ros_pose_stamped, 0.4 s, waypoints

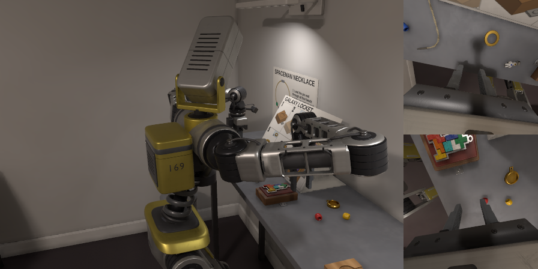R 318 -132 109, 0 0 -100, 100 -8 0, 43. L 302 300 110, 0 0 -100, -9 -100 0, 35. Base. Camera -283 -956 636, 30 89 -33, 94 -33 -4
right_pose: {position: {x: 0.3185, y: -0.1319, z: 0.1089}, orientation: {x: -0.736, y: -0.677, z: -0.001, w: 0.002}}
right_gripper: {position: 0.0425}
left_pose: {position: {x: 0.3020, y: 0.3003, z: 0.1101}, orientation: {x: 0.999, y: -0.045, z: 0.000, w: 0.000}}
left_gripper: {position: 0.0354}
base: {forward: 0.0000, left: 0.0000, turn_left: 0.000}

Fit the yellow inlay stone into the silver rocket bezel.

right_pose: {position: {x: 0.3257, y: -0.1494, z: 0.1136}, orientation: {x: -0.737, y: -0.676, z: 0.000, w: 0.000}}
left_pose: {position: {x: 0.3020, y: 0.3004, z: 0.1101}, orientation: {x: 0.999, y: -0.045, z: -0.001, w: 0.000}}
base: {forward: -0.0001, left: 0.0000, turn_left: 0.000}
